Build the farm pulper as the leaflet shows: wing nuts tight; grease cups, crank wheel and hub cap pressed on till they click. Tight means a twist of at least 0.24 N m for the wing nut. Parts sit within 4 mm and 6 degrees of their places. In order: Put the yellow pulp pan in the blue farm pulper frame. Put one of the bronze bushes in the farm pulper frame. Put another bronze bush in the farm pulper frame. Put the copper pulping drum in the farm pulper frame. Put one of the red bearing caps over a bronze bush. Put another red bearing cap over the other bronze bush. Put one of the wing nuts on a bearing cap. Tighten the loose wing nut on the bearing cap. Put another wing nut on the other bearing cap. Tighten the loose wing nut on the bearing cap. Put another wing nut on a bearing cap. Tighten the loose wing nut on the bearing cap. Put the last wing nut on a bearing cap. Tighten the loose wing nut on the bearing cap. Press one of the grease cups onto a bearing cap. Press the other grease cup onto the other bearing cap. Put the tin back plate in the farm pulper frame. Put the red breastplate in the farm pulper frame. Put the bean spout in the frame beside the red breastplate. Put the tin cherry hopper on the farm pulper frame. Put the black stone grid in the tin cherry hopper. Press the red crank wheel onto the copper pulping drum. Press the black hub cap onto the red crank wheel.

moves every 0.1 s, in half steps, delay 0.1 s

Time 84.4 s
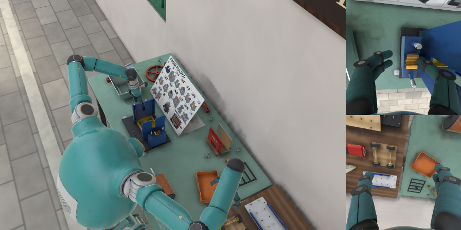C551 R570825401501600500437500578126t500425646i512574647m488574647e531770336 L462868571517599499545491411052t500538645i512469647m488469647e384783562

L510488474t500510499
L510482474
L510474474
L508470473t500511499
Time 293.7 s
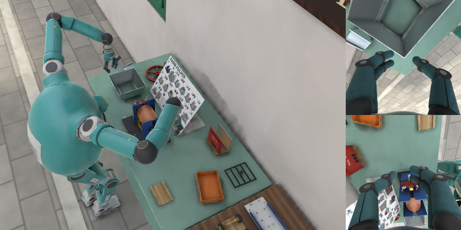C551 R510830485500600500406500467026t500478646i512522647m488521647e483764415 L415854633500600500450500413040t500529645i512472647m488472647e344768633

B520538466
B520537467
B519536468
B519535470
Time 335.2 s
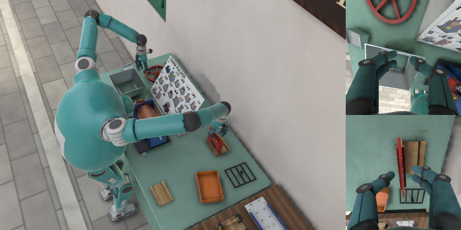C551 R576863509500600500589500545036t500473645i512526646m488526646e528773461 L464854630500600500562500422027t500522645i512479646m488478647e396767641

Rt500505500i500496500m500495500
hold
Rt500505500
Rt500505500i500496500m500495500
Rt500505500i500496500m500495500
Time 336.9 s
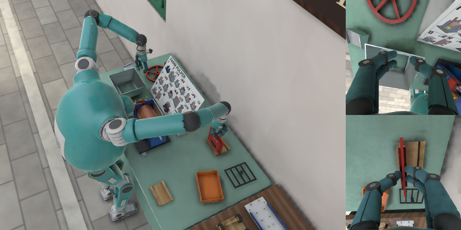C551 R576863509500600500589500545005t500488646i512510647m488511646e528773461 L464854630500600500562500422027t500522645i512479646m488478647e396767641

Rt500507498i500495498m500496499
Rt500518491i500487493m500487494
Rt500528483i500479487m500479489
R500492500t500528482i500476486m500479489
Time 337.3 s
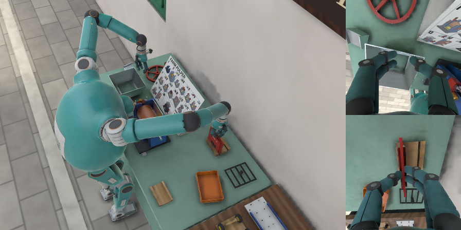C551 R576863509500600500590500545000t500491645i512508647m488509645e528773461 L464854630500600500562500422027t500522645i512479646m488478647e396767641

R500478500i500475486
R500462500t500526484
R500460500
R500466500
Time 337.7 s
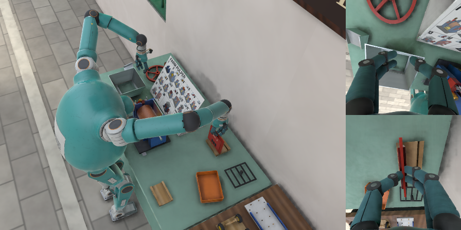C551 R576858509500600500590500545000t500492644i512508646m488508645e528771460 L464853630500600500562500422027t500522645i512479646m488478647e396767641

hold
hold
R500498500
hold
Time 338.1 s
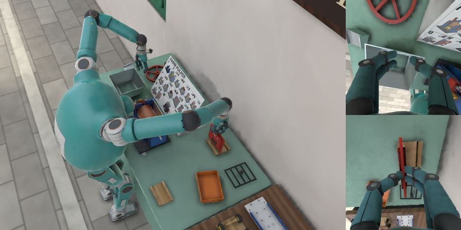C551 R576855509500600500589500545000t500492644i512508646m488508645e527769459 L464854630500600500562500422027t500522645i512479646m488478647e396767641

hold
R491464505e492476499
R481430509502500501500e484456491
R464406512504500500500e478444477
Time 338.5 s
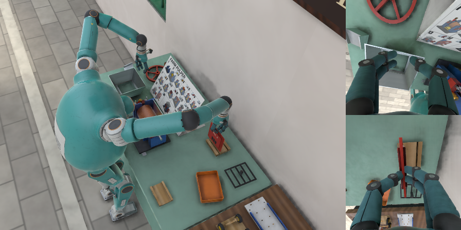C551 R575850509500600500589500545000t500492644i512508646m488508645e527768459 L464854630500600500562500422027t500522645i512479646m488478647e396767641

R449408510505498502500e475444469
R443402510508498501500e471444463
R439404510507500503500e469450462
R441396513508500501500e466448467
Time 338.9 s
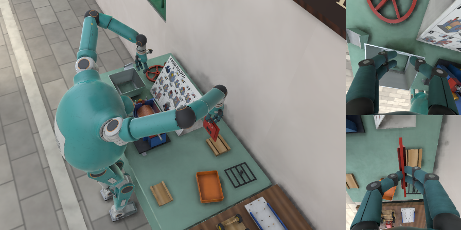C551 R564831512500600505589498545000t500492644i512508646m488508645e521756453 L464853630500600500562500422027t500522645i512479646m488478647e396767641

R445410515505498502500e472462479
R452418514505498502500e476470480
R458428510e478472486
R474462504e489486495
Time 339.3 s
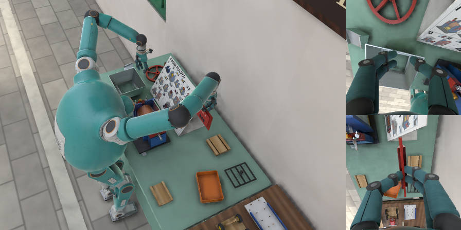C551 R553811515499600510589496546000t500492644i512508646m488508645e514746447 L464853630501600500562500422027t500522645i512479646m488478647e395767641

Re495492502
hold
R502498501
hold
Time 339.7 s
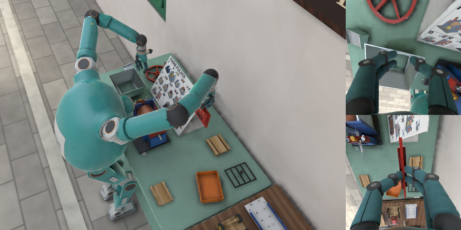C551 R551809515499600510589497546000t500492644i512508646m488508645e513744446 L464854630500600500562500422027t500522645i512479646m488478647e396767641

hold
B498502500
B492506499
B483513499
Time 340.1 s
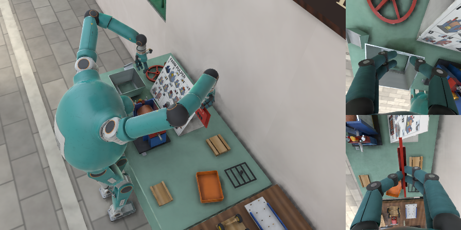C551 R551809515498600510589497546000t500492644i512508646m488508645e512744446 L464854630500600500562500422027t500522645i512479646m488478647e395767641

Rt500525485m500479489 B473519499
R490492502501500498500 B465525498
B460529497
B456533497
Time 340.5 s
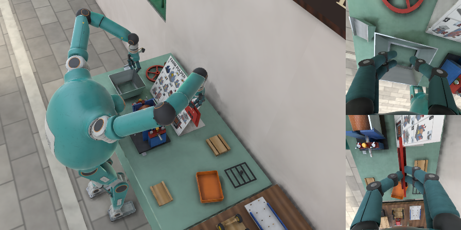C551 R536808517499599510589497545000t500492644i512507646m488508645e499744448 L449853632500600500562500421027t500522645i512479646m488478647e383767643

B453534497
R498498499 B452535497
B454534497
B457531497
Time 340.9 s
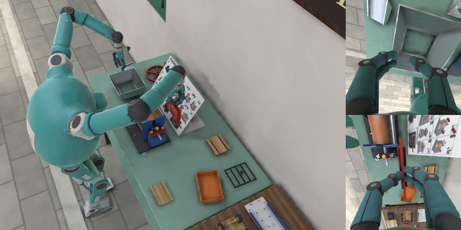C551 R511808520499599510589496545000t500492644i512507646m488508645e475744451 L425854636500600500561500421027t500522645i512479646m488478647e360767647

B462527498
B468523498
B477517499
B486511499
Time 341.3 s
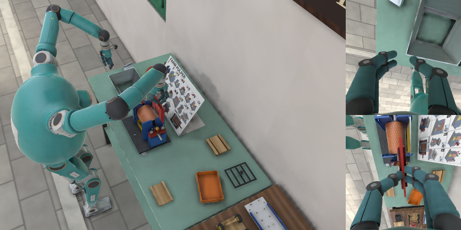C551 R491808522499600510590496544000t500492644i512507646m488508645e453744453 L407854639501600500560500420027t500522645i512479646m488478647e340767651

B494504500
hold
hold
hold
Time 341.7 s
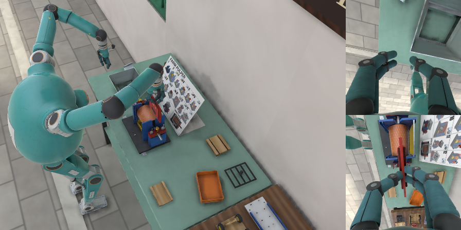C551 R489809522499600510590497544000t500492644i512507646m488508645e449744454 L405854639500600500560500420027t500522645i512479646m488478647e336767651

hold
hold
hold
hold
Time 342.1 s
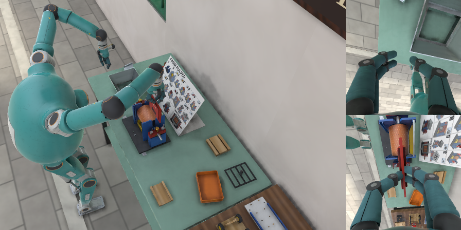C551 R489808522499599510590496544000t500492644i512507646m488508645e449744454 L404854639500600500560500420027t500522645i512479646m488478647e336767651

R464500517
R428500533502498501500
R406500534
R404506527e480476500
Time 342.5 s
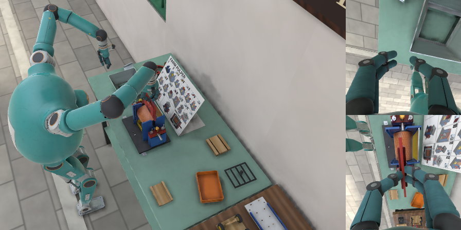C551 R479809527499599511589496545000t500492644i512507646m488508645e448743454 L404854639500600500560500420027t500522645i512479646m488478647e336767651

R425522517500500500500
R451532511
R478524505
hold
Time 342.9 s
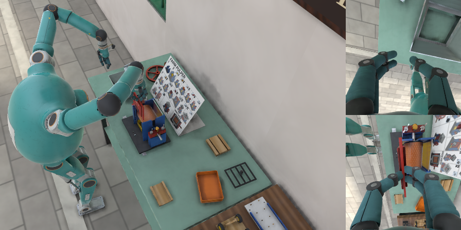C551 R465814531499599510589496545000t500492644i512507646m488508645e445740454 L404854639500600500560500420027t500522645i512479646m488478647e336766651

hold
hold
R499504502499502502500
R501510503499504502500
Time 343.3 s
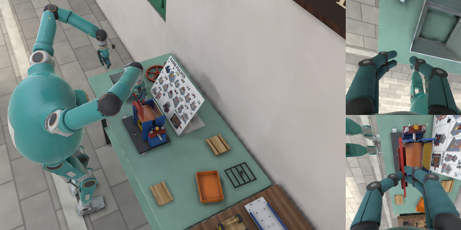C551 R465814531499599510589496545000t500492644i512507646m488508645e445740454 L404854639500600500560500420027t500522645i512479646m488478647e336766651

R501514503
R502514501m500478488
R499508502
R499502502
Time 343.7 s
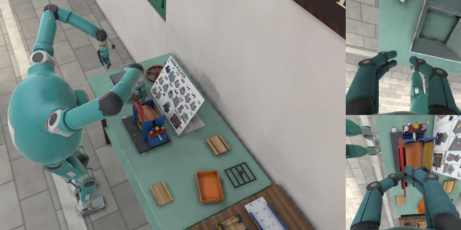C551 R465818531498599510590497543000t500492644i512507646m488508645e446741456 L404854639500600500560500420027t500522645i512479646m488478647e336767651

R501498498
R502500495498500499500
R496510505492500494500
R488518517484500491500
